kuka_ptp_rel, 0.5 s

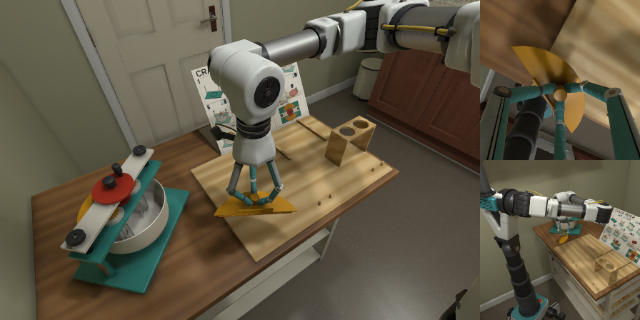R joints 66 59 -76 122 -104 91 2, 368 -192 139, 0 0 -100, -50 -86 0, 11, tips 0 -12 199, 10 6 199, -11 6 199. Torso joints 491. Base. Camera 216 132 616, 35 -62 -70, -89 -45 -5

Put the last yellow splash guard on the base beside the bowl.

PTP_REL {A1 5.37, A2 -10.90, A3 4.55, A4 -13.57, A5 2.75, A6 7.05, A7 35.17}
GRIP(0.0)
